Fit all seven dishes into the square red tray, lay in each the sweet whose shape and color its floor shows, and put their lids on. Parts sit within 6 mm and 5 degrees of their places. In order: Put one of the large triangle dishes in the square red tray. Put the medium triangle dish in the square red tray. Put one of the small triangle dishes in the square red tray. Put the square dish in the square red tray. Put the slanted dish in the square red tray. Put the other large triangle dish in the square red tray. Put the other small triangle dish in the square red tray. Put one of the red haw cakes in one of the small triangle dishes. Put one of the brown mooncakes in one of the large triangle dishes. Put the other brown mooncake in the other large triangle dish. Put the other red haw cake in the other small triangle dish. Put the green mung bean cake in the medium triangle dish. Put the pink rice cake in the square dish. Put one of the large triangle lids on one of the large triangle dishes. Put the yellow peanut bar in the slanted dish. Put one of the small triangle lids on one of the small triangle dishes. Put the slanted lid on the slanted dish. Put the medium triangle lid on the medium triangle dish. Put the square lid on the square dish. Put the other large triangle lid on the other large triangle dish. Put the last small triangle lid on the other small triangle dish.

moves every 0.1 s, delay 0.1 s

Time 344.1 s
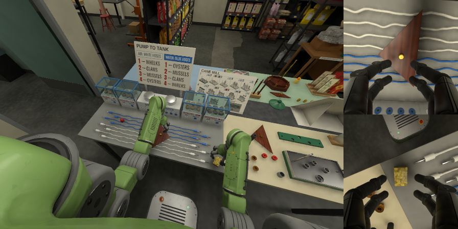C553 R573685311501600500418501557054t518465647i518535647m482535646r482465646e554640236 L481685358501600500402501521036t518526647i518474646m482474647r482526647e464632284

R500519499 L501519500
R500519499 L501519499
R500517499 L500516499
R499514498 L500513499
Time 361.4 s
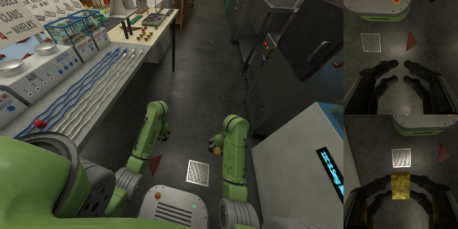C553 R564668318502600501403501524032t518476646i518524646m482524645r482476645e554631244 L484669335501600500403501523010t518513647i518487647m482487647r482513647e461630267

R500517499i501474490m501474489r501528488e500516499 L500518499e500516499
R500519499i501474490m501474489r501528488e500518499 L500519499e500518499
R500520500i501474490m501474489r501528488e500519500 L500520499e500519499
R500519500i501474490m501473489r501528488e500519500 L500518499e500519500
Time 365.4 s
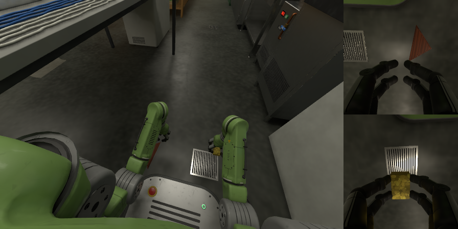C553 R564669318502600501403501524032t518476646i518524646m482524645r482476645e554632243 L484670335501600500403501523010t518513647i518487647m482487647r482513647e461630266

R500515499i502474490m502473489r502528488e500516500 L500515499e500516500
R500516499i502474490m502473489r502528488e500516500 L500516500e500517500
R500516500i502474490m502473489r502528488e500517500 L500517500e500517500
R500516500i502474490m502473489r502527488e500517500 L500516500e500516500
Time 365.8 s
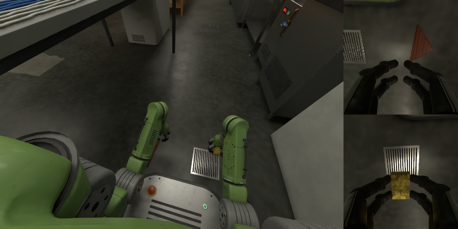C553 R564669318502600501403501524032t518476646i518524646m482524645r482476645e554632243 L484670335501600500403501523010t518513647i518487647m482487647r482513647e461630266

R500515500i502474490m502473489r502527488e500516500 L500515499e500516500
R500514500i502474490m502473489r502527488e500515500 L500514500e500516500
R500515500i502474490m502473489r502528488e500515500 L500515500e500516500
R499515499i502474490m502473489r502528488e500516500 L500515500e500515500
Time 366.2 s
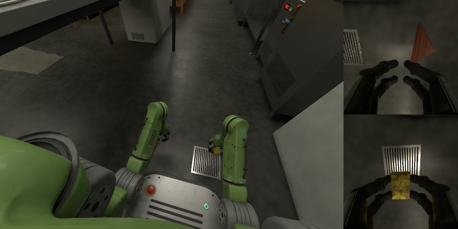C553 R564669318502600502403501524032t518476646i518524646m482524645r482476645e554631243 L485670335501600500403501523010t518513647i518487647m482487647r482513647e461629266

R499514499i502474490m502473489r502528488e500516500 L500515499e500515500
R500512500i502474490m502473489r502528488e501514501 L500512500e501515501
R500510500i502474490m502473489r502528488e501512501 L500509500e501513501
R500506500i502474490m502473489r502528488e501509501 L500506500e501509501
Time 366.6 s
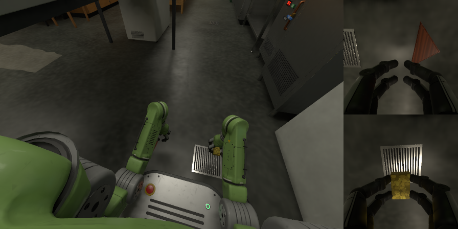C553 R564668318502600501403501524032t518476646i518524646m482524645r482476645e554631243 L485669335501600500403501523010t518513647i518487647m482487647r482513647e461630267

R500503500i502474490m502473489r502528488e500504500 Le500503500
Ri502474490m502473489r502528488e501501501 Le500501500
Ri502474490m502473489r502528488
Rt500516495i502474490m502473489r502528488
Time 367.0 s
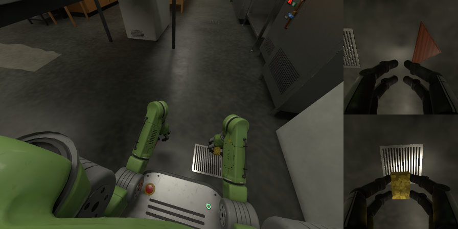C553 R564668318502600501403501524032t518476646i518524646m482524645r482476645e554631244 L485669335501600500403501523010t518513647i518487647m482487647r482513647e461629267

R500499500i502474490m502473489r502528488
Ri502474490m502473489r502528488 L499500500t500501500i500499500m500499500r500501500
Ri502474490m502474489r502527488 L496502501500500498500t500506500i500493500m500493500r500507500
Ri502474490m502474489r502527488 L491504502499501496500t500508500i500491500m500491500r500509500
Ri502474490m502474489r502527488 L482507503498501494500e495499498
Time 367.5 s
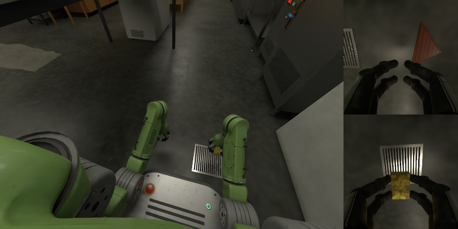C553 R564668318502600501403501524032t518476646i518524646m482524645r482476645e554631244 L483669335503600499403503523016t518517647i518484647m482484647r482516647e460630267

Rt500517494i502474490m502474489r502528488 L474510505497502491500r500504500e493499498
Ri502474490m502474489r502528488 L466513506496502487500
Ri502474490m502473489r502528488 L461514507496502485500
Ri502474490m502473489r502528488 L459514508496502485500
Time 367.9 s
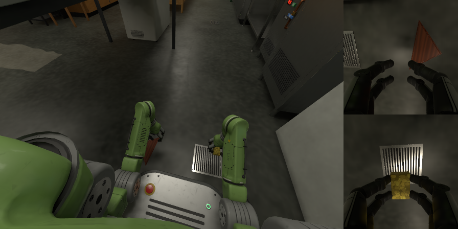C553 R564669318502600501403501524032t518476646i518524646m482524645r482476645e554631244 L472675337518598494405519525027t518521647i518478647m482478647r482522647e457630268

Ri502474490m502473489r502528488 L459515508496503485500
Ri502474490m502474489r502528488 L460516508496503485500
Ri502474490m502474489r502528488 L460516508495502485500
Ri502474490m502474489r502528488 L460516508495502486500
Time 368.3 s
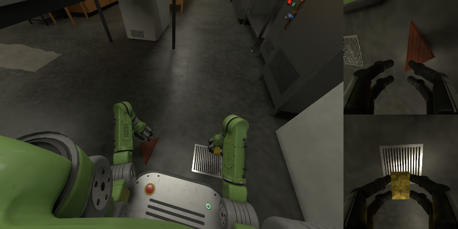C553 R564668318502600501403501524032t518476646i518524646m482524645r482476645e554631244 L458681340537592487412539527027t518521647i518478647m482478647r482522647e452630274

Ri502474490m502474489r502528488 L459516508496502486500
Ri502474490m502473489r502528488 L463515507496503486500
Ri502474490m502473489r502528488 L467514506496503486500
Ri502474490m502474489r502528488 L475516504496502488500
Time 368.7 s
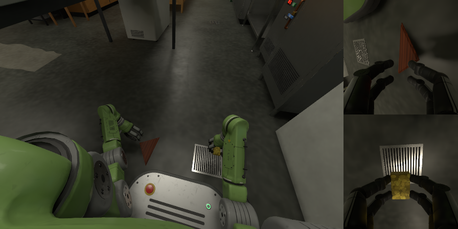C553 R564668318502600501403501524032t518476646i518524646m482524645r482476645e554631243 L441688344559578478426563526027t518521647i518478647m482478647r482522647e437625292

Ri502474490m502474489r502528488 L483520503497500490500
Ri502474490m502474489r502528488 L492523501498500492500
Ri502474490m502474489r502528488 L498525499498500493500
Ri502474490m502474489r502528488 L501524499497500493500
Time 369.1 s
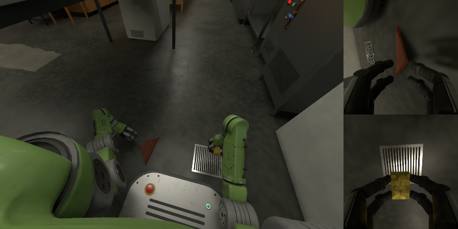C553 R564668318502600501403501524032t518476646i518524646m482524645r482476645e554631243 L435697344570566473438575523027t518521647i518478647m482478647r482522647e428623302

Ri502474490m502473489r502528488 L502521500498499494500e484495522
Ri502474490m502473489r502528488 L501516500499499495500
Ri502474490m502474489r502528488 L501510498499499497500
Ri502474490m502474489r502528488 L501502499e495491508
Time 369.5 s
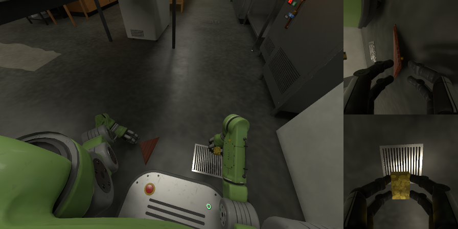C553 R564667318502600501403502524032t518476646i518524646m482524645r482476645e554630244 L436703343576558471446581520027t518521647i518478647m482478647r482522647e422618310

Ri502474490m502474489r502528488
Ri502474490m502474489r502528488
Ri502474490m502474489r502528488
Ri502474490m502474489r502528488 L500499500
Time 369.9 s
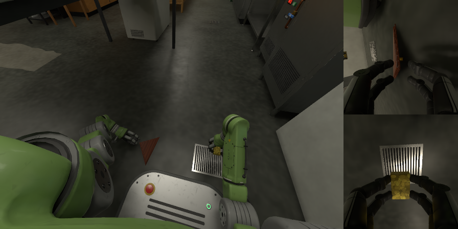C553 R564667318502600501403502524032t518476646i518524646m482524645r482476645e554630244 L437704343576558472446582520027t518521647i518478647m482478647r482522647e421617311

Ri502474490m502474489r502528488
Ri502474490m502474489r502528488 L501500499
Ri502474490m502474489r502528488 L503502499
Ri502474490m502474489r502528488 L506503499e505510496
Ri502474490m502474489r502528488 L510505498500501500500e512522487
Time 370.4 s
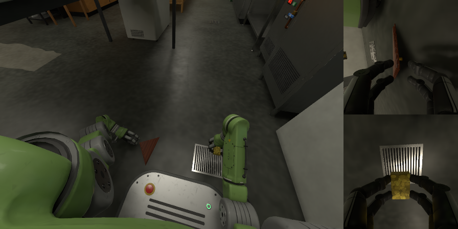C553 R564667318502600501403502524032t518476646i518524646m482524645r482476645e554630244 L437705343576558472445581520027t518521647i518478647m482478647r482522647e422619310

Ri502474490m502474489r502528488 L514506495e516526483
Ri502474490m502474489r502528488 L515506494e515521485
Ri502474490m502474489r502528488 L515506495e512515488
Ri502474490m502474489r502528488 L516507495
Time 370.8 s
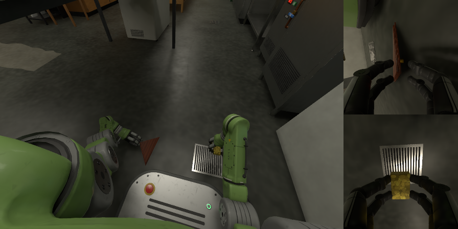C553 R564667318502600501403502524032t518476646i518524646m482524645r482476645e554630244 L443707341576558471445581520027t518521647i518478647m482478647r482522647e429628304

Ri502474490m502474489r502528488 L515506495500500499500
Ri502474490m502474489r502528488 L511504496
Ri502474490m502474489r502528488 L507502498
Ri502474490m502474489r502528488 L504501499
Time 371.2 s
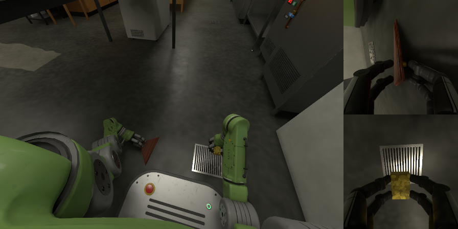C553 R564667318502600501403502524032t518476646i518524646m482524645r482476645e554630244 L448710340576557471446582520027t518521647i518478647m482478647r482522647e432631301

Ri502474490m502474489r502528488
Ri502474490m502474489r502528488
Ri502474490m502474489r502528488
Ri502474490m502474489r502528488
Ri502474490m502474489r502528488
Ri502474490m502474489r502528488
Ri502474490m502474489r502528488
Ri502474490m502474489r502528488
Ri502474490m502474489r502528488
Ri502474490m502474489r502528488
Ri502474490m502474489r502528488 Lt500498500i500502500m500502500r500498500
Ri502474490m502474489r502528488 Lt500494500i500506500m500506500r500495500
Ri502474490m502474489r502528488 Lr500495500
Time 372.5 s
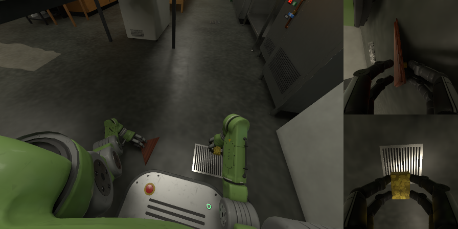C553 R564667318502600501403502524032t518476646i518524646m482524645r482476645e554630244 L449710340577557471446582520026t518520647i518479647m482479647r482521647e432631301

Ri502474490m502474489r502528488 Lt500494500i500506500m500506500r500494500
Ri502474490m502474489r502528488 Lt500494500i500506500m500506500r500494500
Ri502474490m502474489r502528488 Lt500494500i500506500m500506500r500494500
Ri502474490m502474489r502528488 Lt500494500i500506500m500506500r500494500
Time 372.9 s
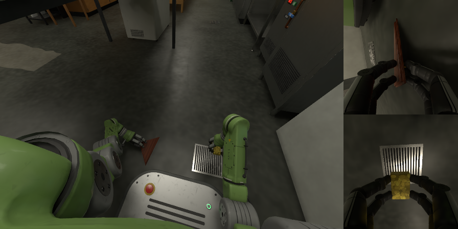C553 R564667318502600501403502524032t518476646i518524646m482524645r482476645e554630244 L449710340577557471446582520011t518513647i518486647m482486647r482514647e432631301

Ri502474490m502474489r502528488 L501499500i500501500m500501500r500494500
Ri502474490m502474489r502528488 Lt500500499i500501499r500497500
Ri502474490m502474489r502528488 L500499500t500490495i500517493m500516493r500487494
Ri502474490m502474489r502528488 Lt500478488i500534481m500534481r500472483
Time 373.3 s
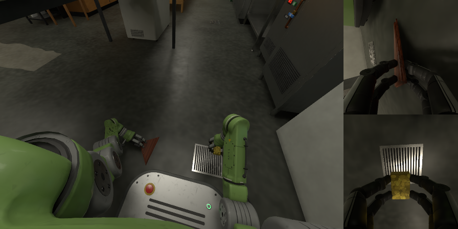C553 R564667318502600501403501524032t518476646i518524646m482524645r482476645e554630244 L449710340577557471446582520008t518510647i518486648m482486648r482510647e432631301

Ri502474490m502474489r502528488 Lt500468480i500545468m500545467r500459469
Ri502474490m502474489r502528488 Lt500468479i500544467m500544467r500459468
Ri502474490m502474489r502528488 Lm500543468
Ri502474490m502474489r502528488 L501498500501500502500i500543468r500459469
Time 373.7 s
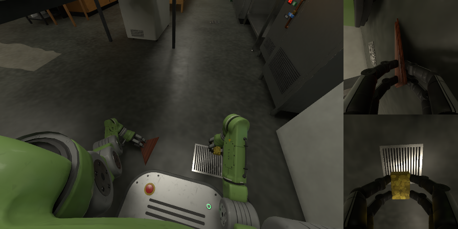C553 R564667318502600501403502524032t518476646i518524646m482524645r482476645e554630244 L449710340577557471447582520003t518509646i518489646m482490646r482509646e432631301

Ri502474490m502474489r502528488 L502496499501500503500
Ri502474490m502474489r502528488 L504494498502500506500
Ri502474490m502474489r502528488 L506491497503500508500
Ri502474490m502474489r502528488 L508487495504499510500e522519467
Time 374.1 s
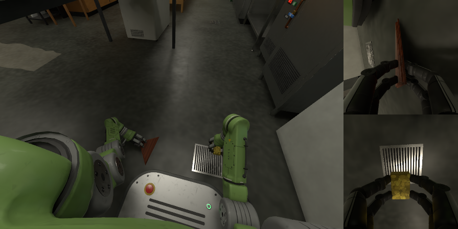C553 R564667318502600501403502524032t518476646i518524646m482524645r482476645e554630244 L450708339572564472440577522003t518509646i518489646m482490646r482509646e437636294

Ri502474490m502474489r502528488 L511483494505499512500e523518467
Ri502474490m502474489r502528488 L511482495505500513500e521514471
Ri502474490m502474489r502528488 L510483496504500512500
Ri502474490m502474489r502528488 L509485496504500512500
